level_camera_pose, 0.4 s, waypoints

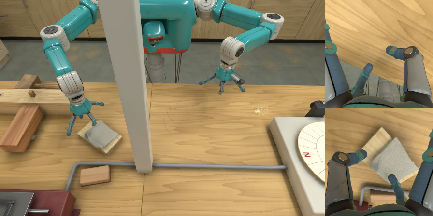R -324 699 537, 0 100 0, 83 0 -55, 59, tips 0 -36 123, 96 0 108, 0 36 123, -94 0 110. L 267 663 691, 1 100 0, -25 0 -97, 38, tips 0 26 123, 96 0 109, 0 -26 123, -95 0 110. Camera 1642, 0 76 65, 100 0 0
R419675384500600500583500445059t500500500i500500500m500500500r500500500 L567666423501600500475500403038t500500500i500500500m500500500r500500500

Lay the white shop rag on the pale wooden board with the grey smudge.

R420668383500600500583500445059i500500501r498500499 L567666423501600500475500403039t500499500i499500500r498500498
